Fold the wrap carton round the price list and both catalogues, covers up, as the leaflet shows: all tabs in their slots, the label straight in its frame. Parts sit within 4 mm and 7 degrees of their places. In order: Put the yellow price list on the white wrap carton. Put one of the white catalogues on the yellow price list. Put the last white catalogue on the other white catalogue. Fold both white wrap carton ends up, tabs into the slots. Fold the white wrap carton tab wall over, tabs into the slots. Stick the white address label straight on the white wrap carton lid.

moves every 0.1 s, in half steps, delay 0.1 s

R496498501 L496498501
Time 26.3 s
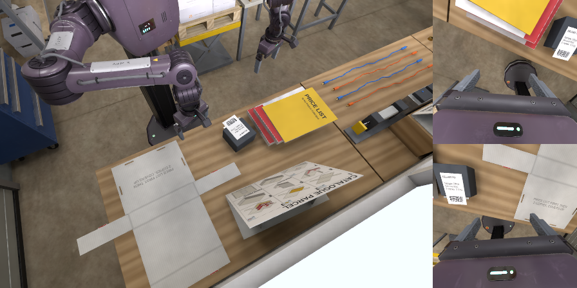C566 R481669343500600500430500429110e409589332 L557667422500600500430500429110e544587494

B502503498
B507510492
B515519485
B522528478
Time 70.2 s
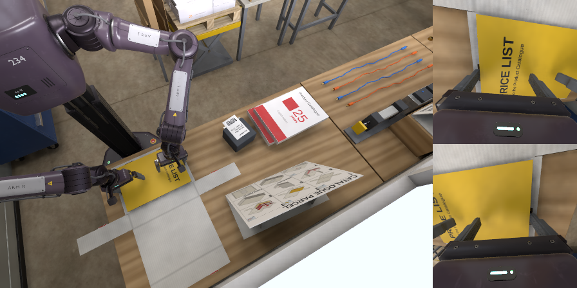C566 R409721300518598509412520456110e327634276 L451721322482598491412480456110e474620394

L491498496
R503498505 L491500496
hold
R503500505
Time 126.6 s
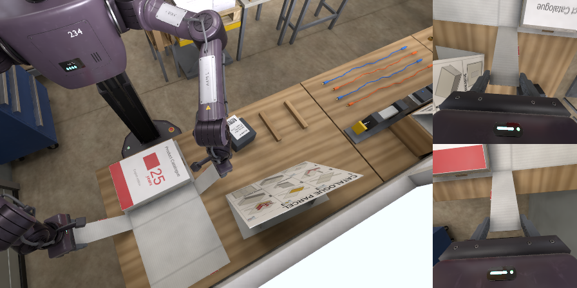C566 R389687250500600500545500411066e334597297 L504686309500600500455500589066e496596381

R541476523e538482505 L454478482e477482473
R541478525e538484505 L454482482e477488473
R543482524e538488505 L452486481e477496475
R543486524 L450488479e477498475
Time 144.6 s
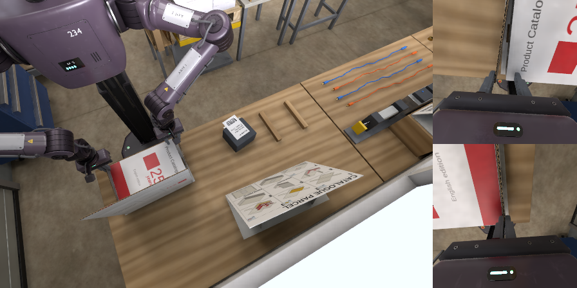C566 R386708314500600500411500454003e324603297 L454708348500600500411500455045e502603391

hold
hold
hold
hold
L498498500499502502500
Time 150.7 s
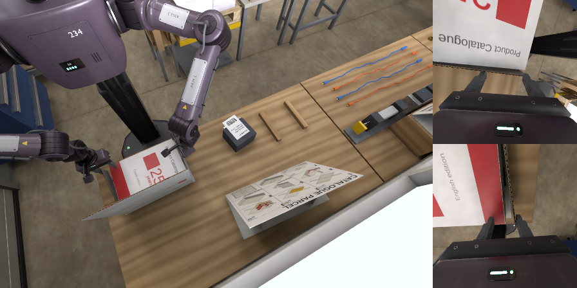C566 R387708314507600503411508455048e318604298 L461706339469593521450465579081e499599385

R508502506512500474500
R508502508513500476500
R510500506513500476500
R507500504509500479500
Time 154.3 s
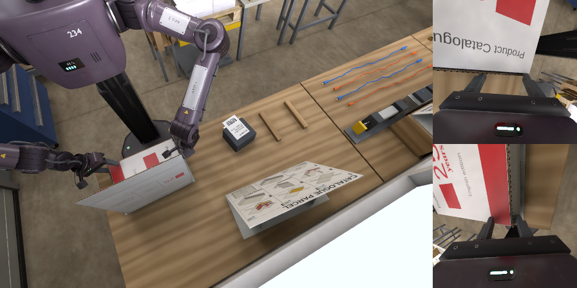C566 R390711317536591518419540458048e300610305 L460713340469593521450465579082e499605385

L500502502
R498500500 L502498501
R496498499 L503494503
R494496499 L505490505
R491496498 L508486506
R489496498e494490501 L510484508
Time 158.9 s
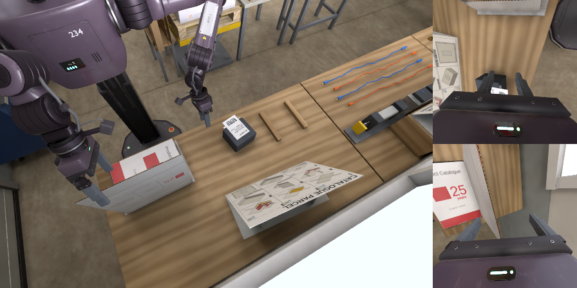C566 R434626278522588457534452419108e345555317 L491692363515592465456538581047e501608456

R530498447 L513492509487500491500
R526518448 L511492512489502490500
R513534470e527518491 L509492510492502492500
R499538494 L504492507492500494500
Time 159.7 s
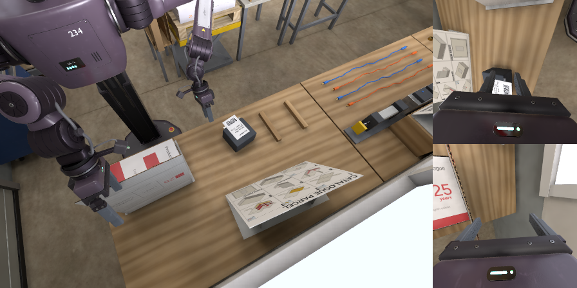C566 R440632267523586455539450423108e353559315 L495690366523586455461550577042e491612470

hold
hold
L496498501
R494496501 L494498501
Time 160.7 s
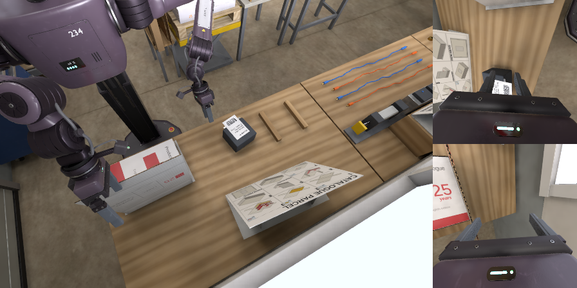C566 R441632267523586455539450423108e353559315 L495690366523586455461550577042e491612470

R482506529
R478504538
R474504545
R473506550
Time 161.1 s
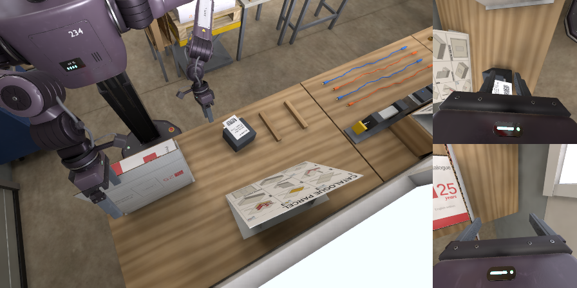C566 R438633273522587455539450423108e350558315 L495690366523586455461550577042e491612470

R472508552e481490505
R471512557e483490504
R469516557e484494502
R469520557
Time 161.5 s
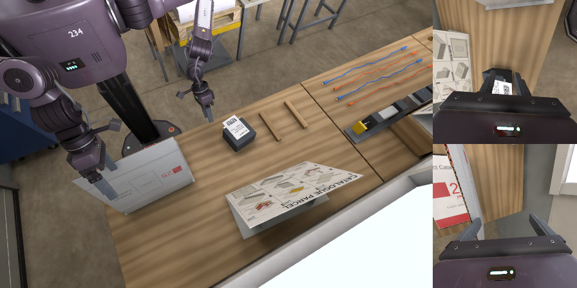C566 R431636286522587455539450423108e344556316 L495690366523586455461550577042e491612470

R468522555
R470526555
R470528553
R470530553
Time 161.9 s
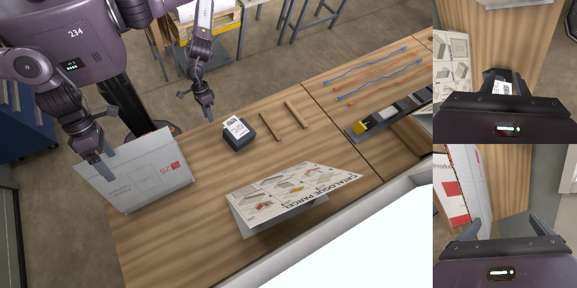C566 R426640296522587455539450423108e342556316 L495690366523586455461550577042e492612470

R472532552e507500502
R472536552e511498503
R471538550
R473542548
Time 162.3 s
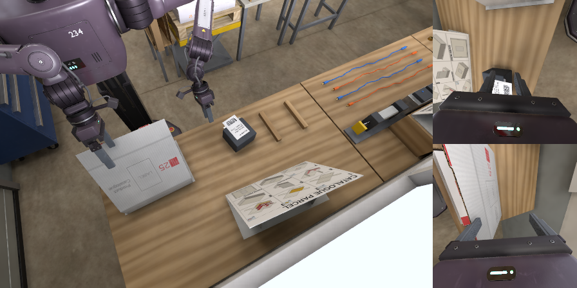C566 R420648308522586455539450423108e342556316 L495690366523586455461550577042e491613470

R474546544
R475546541
R477550539
R478554538
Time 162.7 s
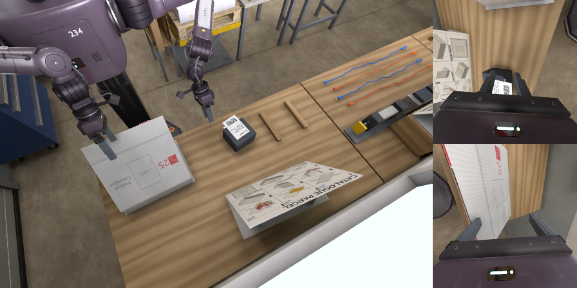C566 R415658317522586455539450423108e348558315 L495690366523586455461550577042e492612470

R478556536e548518501
R481556531
R482556529
R486558526
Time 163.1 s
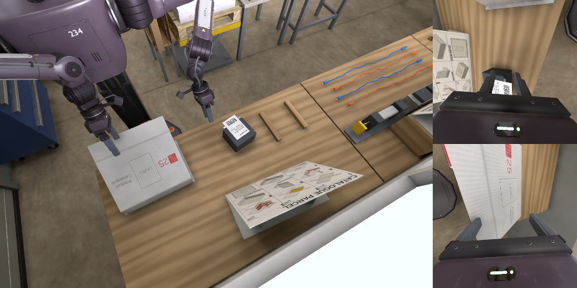C566 R411670325522587455539450423108e358563315 L495690366523586455461550577042e492612470

R487562524
R488562519
R490562517e547542507
R489560513
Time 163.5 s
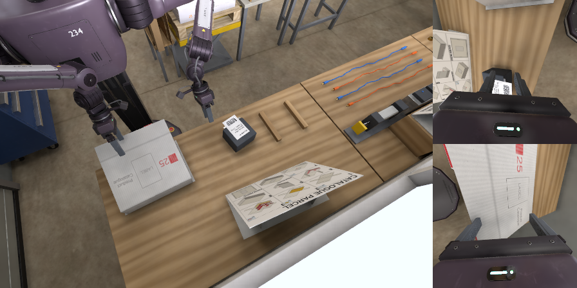C566 R409684330522587455539450423108e370572315 L495690366523586455461550577042e492612470

R492554508
R493548506
R495544503
R495540503e507550486
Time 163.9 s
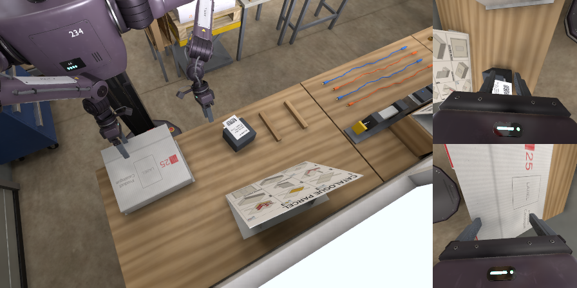C566 R408697332522587455539450423108e377581316 L495690366523586455461550577042e492613470

R496534501e500550484
R498526499e497532488
R499522496500500500503e501522496
R499520494e493524489
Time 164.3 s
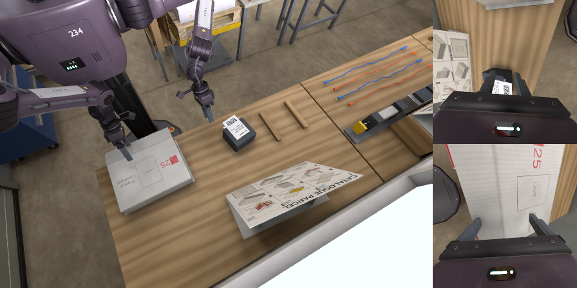C566 R408704332522587455539450423107e378590313 L495690366523586455461550577042e492612470

R501518494e491526488
R500518492e491524490
R501516494e494524491
R500514492
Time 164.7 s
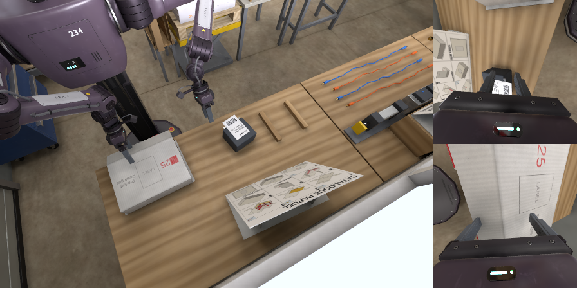C566 R409708330522587456539451423109e376595311 L495690366523586455461550577042e492612470

R500510492
hold
R499504496
hold
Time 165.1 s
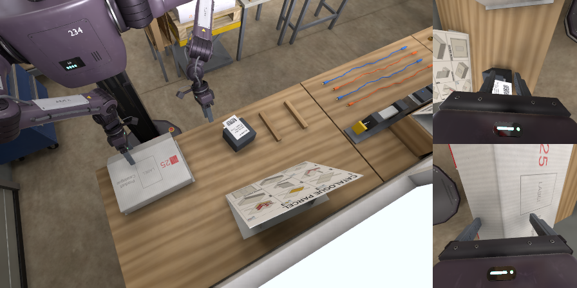C566 R409709329522587456540451422109e375597310 L495690366523586455461550577042e492612470

hold
hold
R499504496
R500508492
R502510489
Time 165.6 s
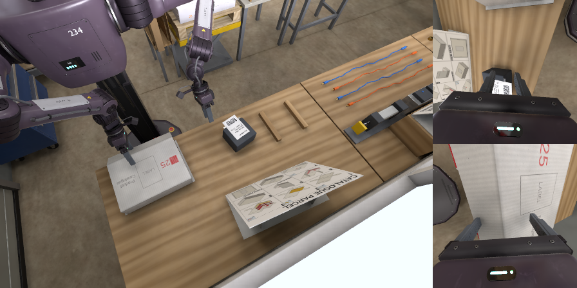C566 R409710329522587456540451422109e375597310 L495690366523586455461550577042e492612470

R503510487
R505510486
R505508486
R505504486
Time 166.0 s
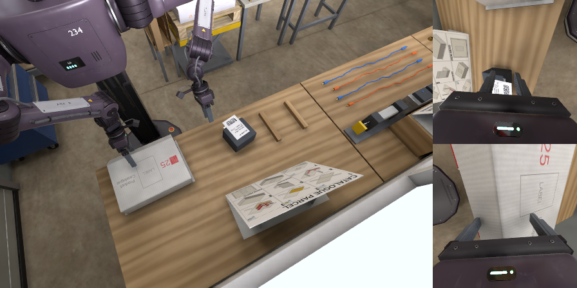C566 R410711328522587456540451422110e374597309 L495690366523586455461550577042e492612470

R504500484
R506498482
R507496480
R509496477495500497500
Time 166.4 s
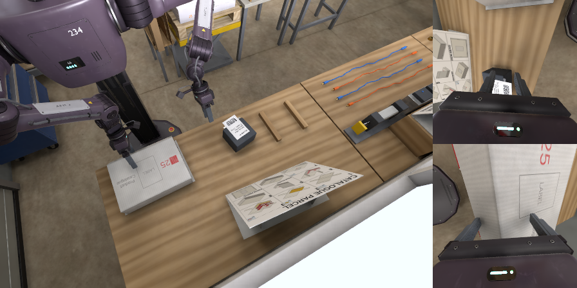C566 R410712326521588457540452422110e373597309 L495690366523586455461550577042e492612470

R509496477
R507496480
R506496482e490506494
R506496482e483512490
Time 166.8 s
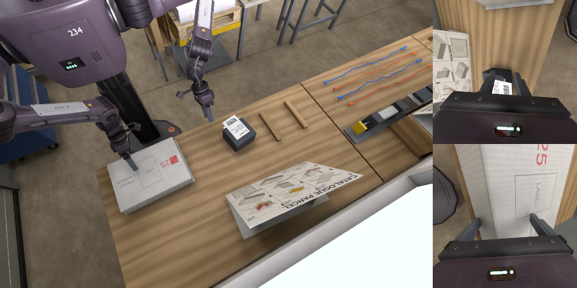C566 R412712324522588457540452422110e372597308 L495690366523586455461550577042e492612470

R506498482e485512491
hold
hold
hold
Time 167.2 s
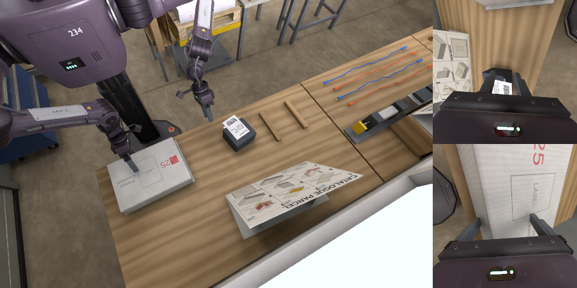C566 R412712322522588457540452422110e369599306 L495690366523586455461550577042e492612470

R502494489
R502492489
R503490489
R503488489
R503488489
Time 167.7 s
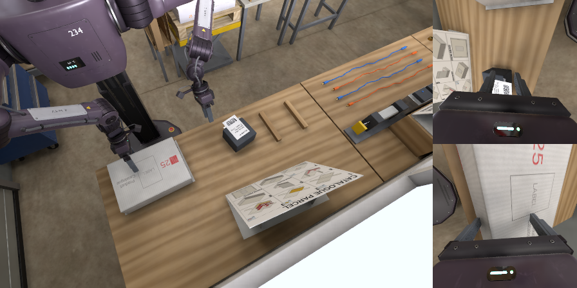C566 R412712322522588457540452422110e369599306 L495690366523586455461550577042e492612470

R503492489
R503494489
R503494489
hold
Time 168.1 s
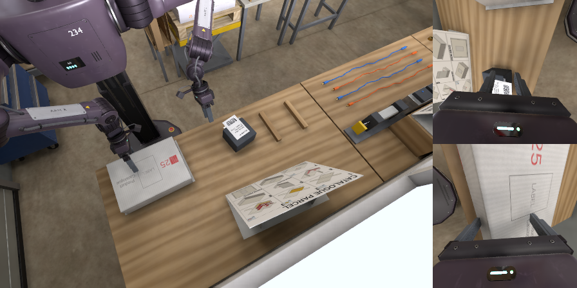C566 R413711322522588457540452422110e369598306 L495690366523586455461550577042e492612470

hold
hold
R503494489
hold
R505494486
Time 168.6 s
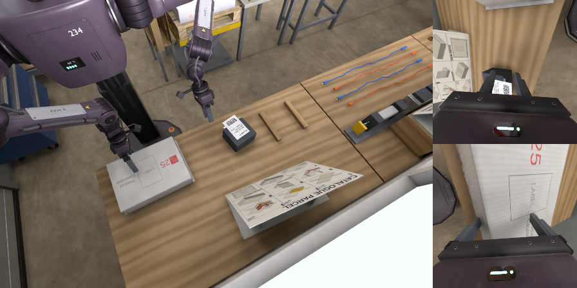C566 R413711322522588457540452422110e369598306 L495690366523586455461550577042e492612470

R505494486
R505494486
hold
R503494489
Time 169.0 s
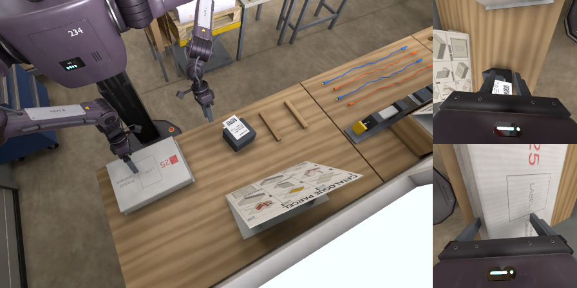C566 R413710321522588457540452422110e368597306 L495690366523586455461550577042e492612470

hold
hold
hold
hold
hold
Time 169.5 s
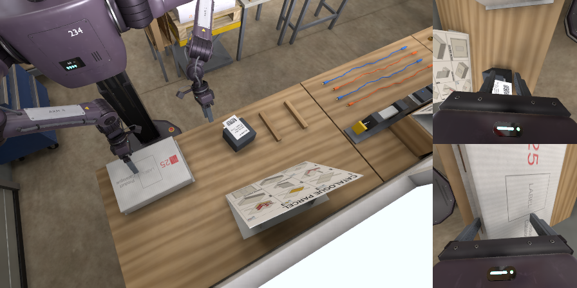C566 R413710320522587457540452422110e368597305 L495690366523586455461550577042e492612470

hold
R502496493
R502498493
R502500493
R502500493
R501500494
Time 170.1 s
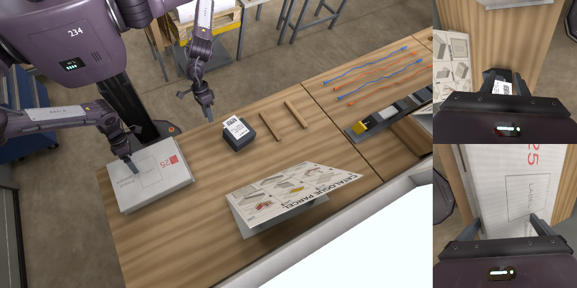C566 R413711320522587456540451422110e368598306 L495690366523586455461550577042e492612470

R501502494
R501502494
R501500494
R502502493
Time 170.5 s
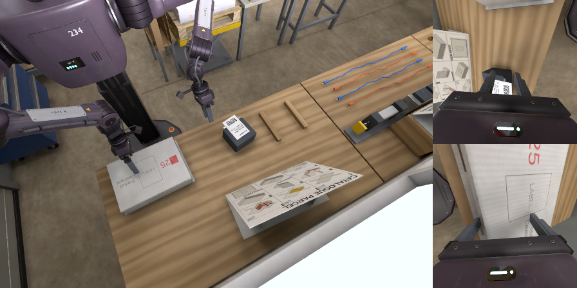C566 R413712320522587456540451422110e368598306 L495690366523586455461550577042e492612470

R502502493
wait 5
R501498496
hold
R499500496
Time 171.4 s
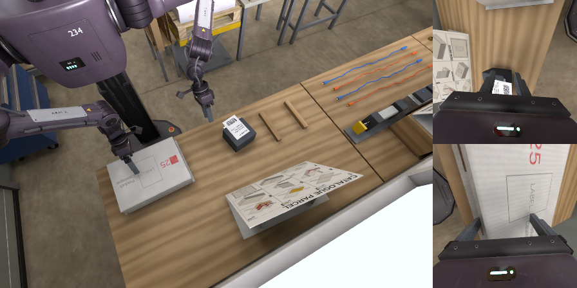C566 R413712320522587456540451422110e369599306 L495690366523586455461550577042e492612470

hold
hold
R499498496
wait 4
R500498498
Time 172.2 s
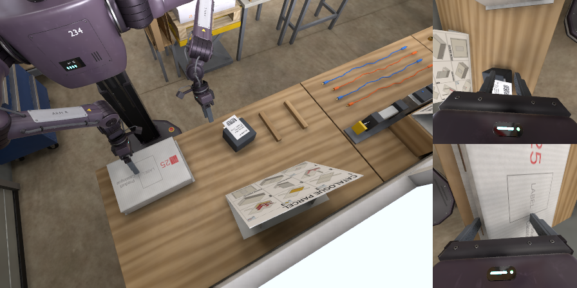C566 R413712320522587456540451422110e369599306 L495690366523586455461550577042e492612470

hold
hold
hold
R501498496
R501502496
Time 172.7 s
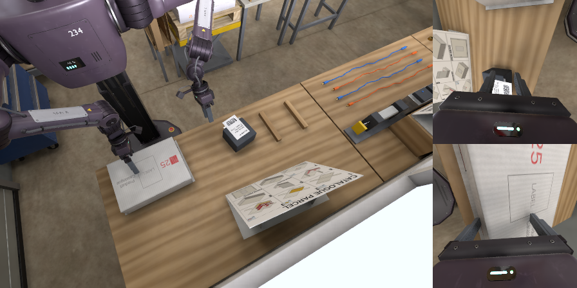C566 R413713321522587456540451422110e369599306 L495690366523586455461550577042e492612470

R501504496
R501504496e498510499
R499504496e490518494
R499504496e486522493
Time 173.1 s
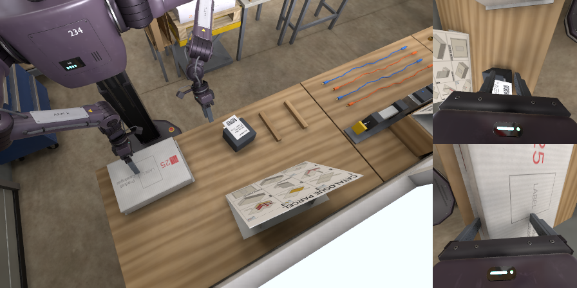C566 R413714321522587456540451423110e369601306 L495690366523586455461550577042e492612470

R499504496
R499504496
hold
R500504498
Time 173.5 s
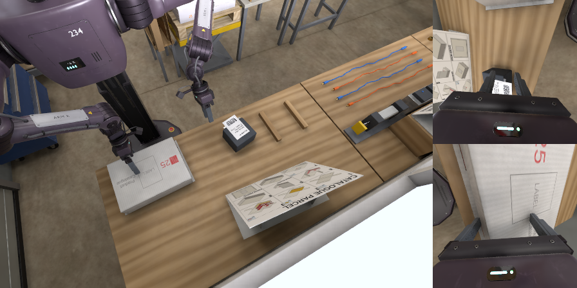C566 R413715321522587456540451423110e367604304 L495690366523586455461550577042e492612470

R498506499
R498508500
R498510500
hold
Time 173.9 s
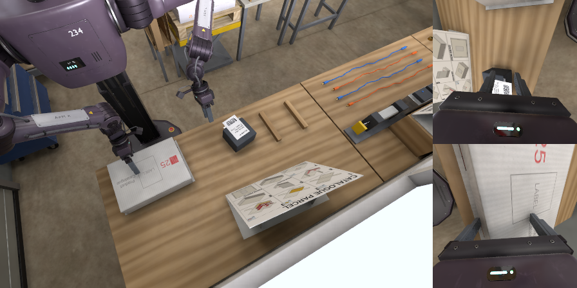C566 R413715321523586455539450423110e367604305 L495690366523586455461550577042e492612470

R498512500
hold
R498500500500500500500
hold
hold
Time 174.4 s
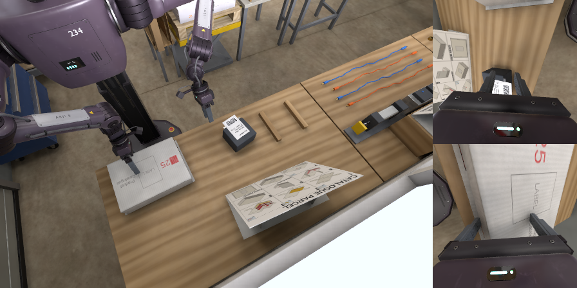C566 R413715321523586454539449423110e368605305 L495690366523586455461550577042e492612470

hold
hold
hold
R496488507
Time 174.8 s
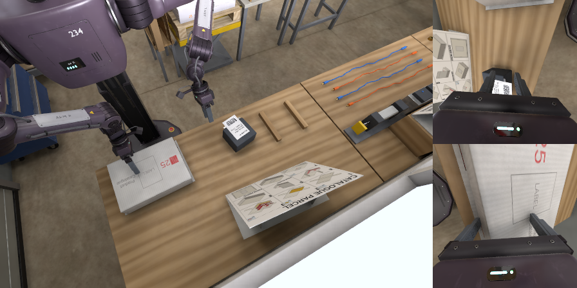C566 R413715321523586454539449424110e368605305 L495690366523586455461550577042e492612470

R491476515
R493456512
R494440508
R495434503e489456498
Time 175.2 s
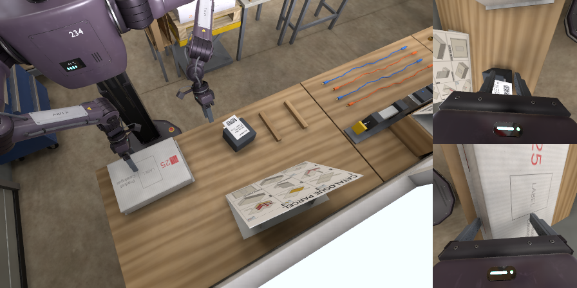C566 R412710323523586455539449423110e367602305 L495690366523586455461550577042e492613470

R496436501e490456500
R500448498502506500500e488458501
R503462495506514499496e495464505
R506476492508520498500e499478504
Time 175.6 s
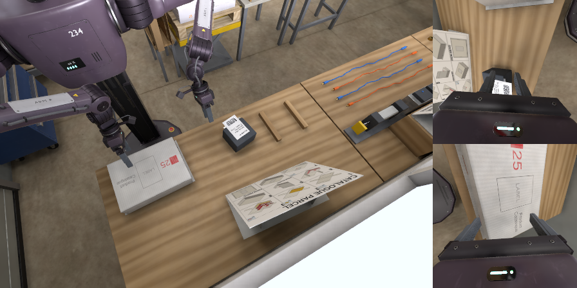C566 R412696323522586455538450422110e364592304 L495690366523586455461550577042e492613470

R510490489510526498496e501484504
R511496487511530495496e500494502
R512496489511530495500e498500499
R510496489512530497500e498502499
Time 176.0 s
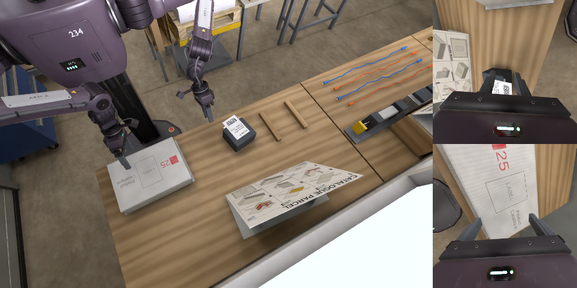C566 R415693320516589458521455413106e364588305 L495690366523586455461550577042e492612470

R510496489512530497500e503494503
R511496487511530495496
R512496489509530496500
R510496489510530498496
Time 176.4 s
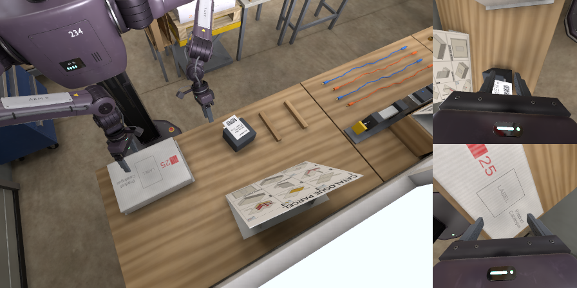C566 R418692318509592463498463407098e364588305 L495690366523586455461550577042e492612470

R510496489512530497500
R511496487511530495496
R511496487511530495500
R512496489511530495496
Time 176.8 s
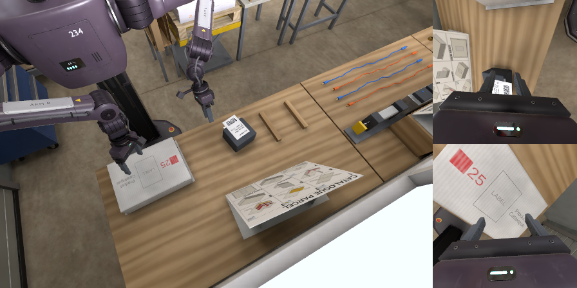C566 R421692315503595469475471408090e363590304 L495690366523586455461550577042e492612470

R512496491511530495500
R512496491512530497496e502506500
R512494489512530497500e504504501
R512494489509530496496e505496503
